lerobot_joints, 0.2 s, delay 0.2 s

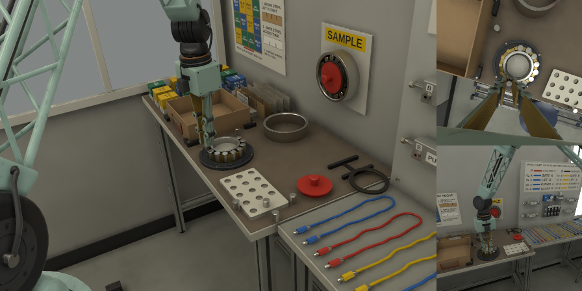R joints -49 44 105 0 31 38, 532 573 77, 0 0 -100, 18 -98 0, 16. Torso joints 153. Camera 197 -421 646, 30 81 -50, 91 -40 -11
{"j1.pos": -48.7, "j2.pos": 44.0, "j3.pos": 105.3, "j4.pos": 0.2, "j5.pos": 30.7, "j6.pos": 38.4, "grip.pos": 9, "t1.pos": 153.3}

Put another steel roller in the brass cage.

{"j1.pos": -48.7, "j2.pos": 44.7, "j3.pos": 105.4, "j4.pos": 0.2, "j5.pos": 29.9, "j6.pos": 38.4, "grip.pos": 15, "t1.pos": 153.3}
